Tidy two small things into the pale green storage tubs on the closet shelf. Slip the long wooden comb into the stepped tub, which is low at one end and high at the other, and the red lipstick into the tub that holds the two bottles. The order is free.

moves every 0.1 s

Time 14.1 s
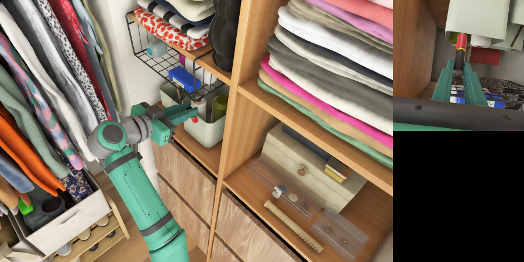C550 R498648399568530567429500571018e492678281

hold
R508500507501500500500
R516500514501501500500
R520503518e500501507
R520507518499500500500e499503506
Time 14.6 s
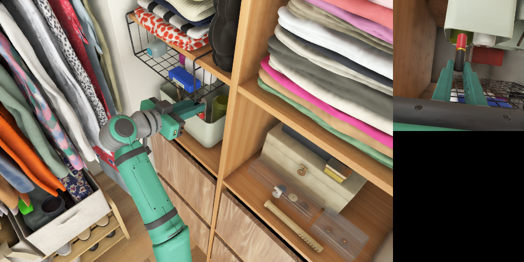C550 R505649406568530567430500571018e492678283

R517514514499500501500
R512520510498500502500
R510522508498500503500
R509520507497500504500
R508519507496500504500
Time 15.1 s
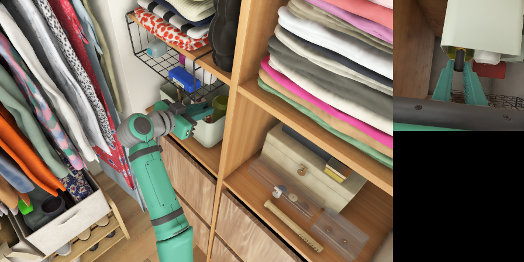C550 R511659411567536565430500572018e491681285

R508518507496500505500
R507517506495499506500e500499507
R506515506494499506500
R505514505493500507500
R505512504493501507500
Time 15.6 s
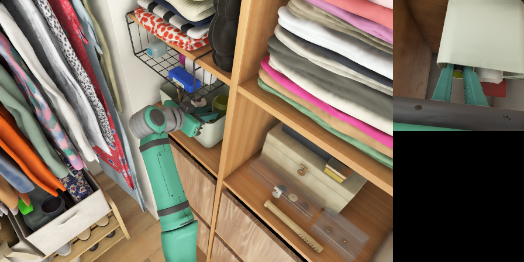C550 R514668414562549561430500571018e492679288

R504510503494500506500
R503509502495500505510
R502505501497500503507
hold
R500500500
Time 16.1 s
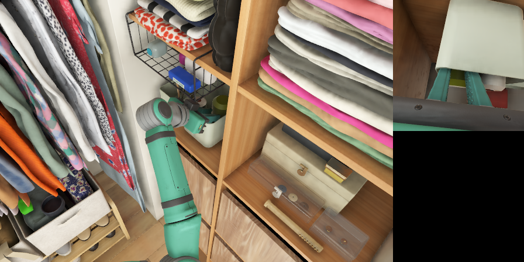C550 R516671416558558557430500571025e492676291

hold
hold
hold
hold
hold
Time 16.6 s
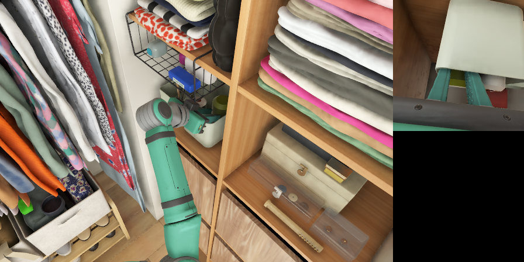C550 R516671415558557557430500571025e492676291

hold
hold
hold
R495493496502500499500
R489485491504500497500
R484481486504500496500e499504491
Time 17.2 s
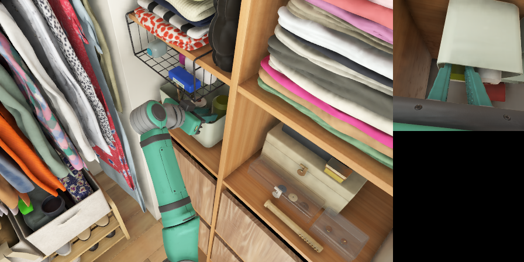C550 R512667413560554559430499571025e493676290

R480480483504500495500
R476479479505500495500
R473480475504501496500
R475486470503506501500e505486489
R482492465503511506500e509471487
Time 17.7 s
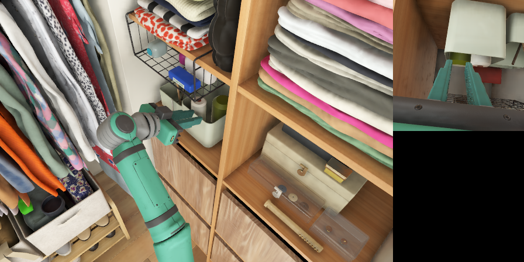C550 R500658398565546560434496575025e494674283

R499503455503516510500e510461472
R516513447503520514503e508456457
R526518443503520515500e504454446
R529519443502519513500e498453441
R531520444502518513500e492461443
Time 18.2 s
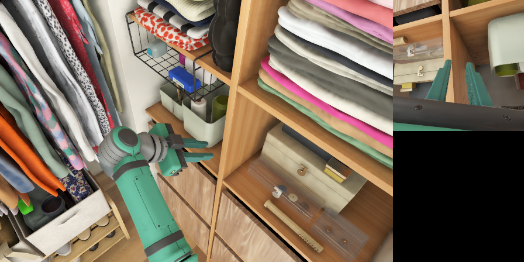C550 R509664373570558541463481591028e497652259

R532520446503517513500e488486451
R534520448503517513500e487509460
R537520452503517513500e487518469
R542520458504519513500e490517480
R546521464504520514500e495513492
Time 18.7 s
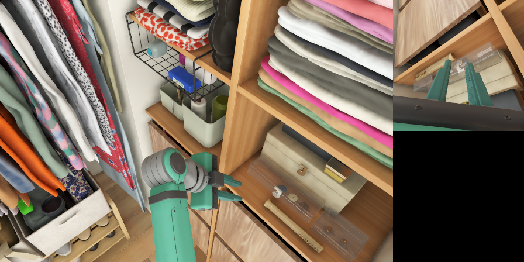C550 R533677345563575520505470595028e491654239

R550521475502522515500e503505510
R550520486500524515500e511488525
R545519497497525514500e517470538
R539516503494525513500e518457548
R528514507491524512500e515450557
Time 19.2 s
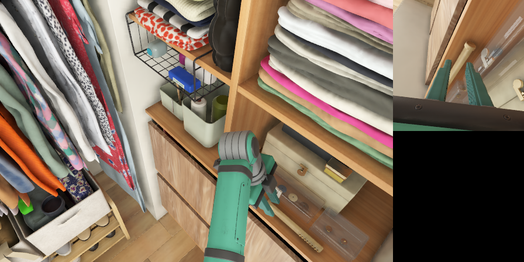C550 R555687340545589495549480585028e496645254

R519511507490523510500e510453560
R511507505491518508500e505464551
R505504502493512505500e501477537
R502501501496506502500e500489519
hold
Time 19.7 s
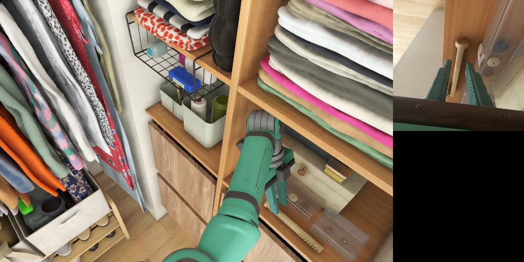C550 R561691342528591470574500568028e498628277

R500499500500500500500
R500500500
R500501500
R500507501
R499512501500501500496
R499514501
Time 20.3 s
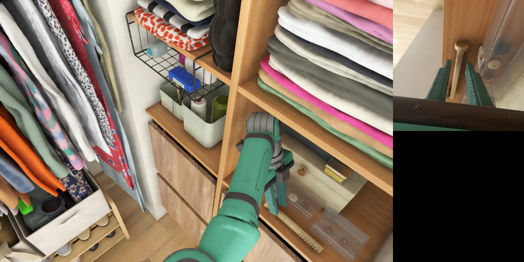C550 R561693343527591470574500567024e499630277

R500514500
R500513500
R500510500
R500505500
hold
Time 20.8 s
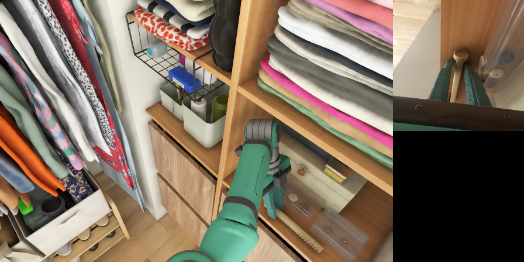C550 R561699343527591470574500567024e499633277

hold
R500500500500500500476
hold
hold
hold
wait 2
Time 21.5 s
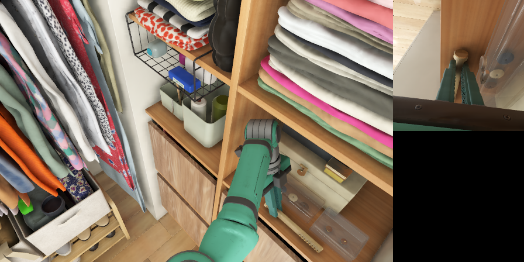C550 R561699343527591470574500567011e499633277

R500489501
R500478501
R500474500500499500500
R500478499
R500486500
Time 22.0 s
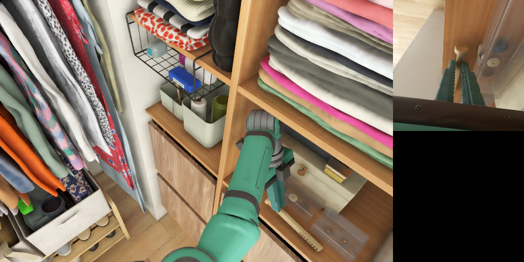C550 R561689343528591470573500568012e498627277

hold
hold
hold
hold
R500500500500500500527
hold
